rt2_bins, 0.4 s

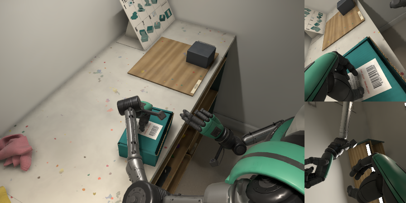R 405 -65 175, 99 1 13, -10 66 74, 20, tips 15 29 124, 24 64 125, 7 64 125, -10 40 66, -22 39 59. L 533 13 86, 0 0 -100, -40 92 0, 16, tips 15 -23 124, 16 -66 124, 7 -43 72, -10 -40 64, -21 -39 58. Base. Camera 44 536 906, 47 -54 -70, -74 -68 2

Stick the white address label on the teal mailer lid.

0 128 128 128 128 128 128 202 128 128 128 128 128 128 128 128 128 128 128 128 128 128 128 115 124 128 128 128 128 191 129 129 129 128 125 128 128 128 129 128 128 129 128 128 128 128 128 128
